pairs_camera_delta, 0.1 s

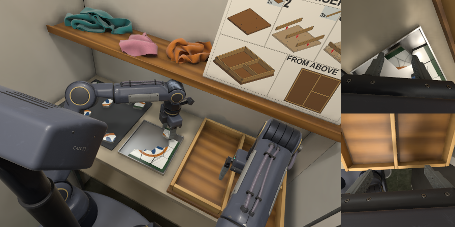R 210 211 600, -12 71 70, 91 36 -21, 110. L -10 76 886, -12 70 70, 43 67 -60, 58. Base. Camera 717, 12 -70 -70

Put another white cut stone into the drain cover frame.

R: position x=+0 y=+0 z=+0 rotation rx=+0.1 ry=+0.0 rz=+0.0 | L: position x=+2 y=+1 z=+1 rotation rx=+0.0 ry=+0.2 rz=-0.1 grip=-4 | base forward=+0 left=+0 turn_left=+0.0
